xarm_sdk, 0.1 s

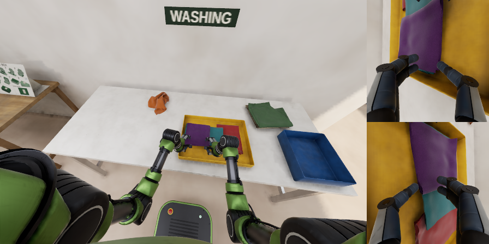R 545 -98 71, 61 38 -69, 75 0 66, 37, tips 0 -28 146, 12 26 147, -12 26 147. L 544 43 71, 63 -37 -69, -74 0 -67, 37, tips 0 27 145, 12 -26 147, -12 -26 147. Base. Head 8 52. Camera 108 10 861, 61 9 -79, 14 -99 0
right.set_servo_cartesian([545.5, -98.0, 70.8, 136.2, -16.6, 105.1])
right.set_gripper_position(249)
right.move_thumb(0.0, -27.8, 145.8)
right.move_index(11.5, 26.1, 146.9)
right.move_middle(-11.5, 26.5, 146.7)
left.set_servo_cartesian([543.9, 42.7, 71.0, -135.6, -16.0, -104.9])
left.set_gripper_position(248)
left.move_thumb(0.0, 27.4, 145.4)
left.move_index(11.5, -26.5, 146.5)
left.move_middle(-11.5, -26.5, 146.5)
base.move(0.0, 0.0, 0.0)
head.move(8.0, 52.0)

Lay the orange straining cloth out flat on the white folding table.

right.set_servo_cartesian([542.1, -99.3, 83.3, 136.0, -16.3, 105.2])
right.set_gripper_position(241)
right.move_thumb(0.0, -27.1, 145.7)
right.move_index(11.5, 25.8, 146.8)
right.move_middle(-11.5, 25.5, 146.7)
left.set_servo_cartesian([539.5, 44.0, 84.2, -135.5, -16.0, -104.9])
left.set_gripper_position(237)
left.move_thumb(0.0, 26.7, 145.3)
left.move_index(11.5, -25.9, 146.4)
left.move_middle(-11.5, -25.9, 146.5)
base.move(0.1, -0.2, 0.0)
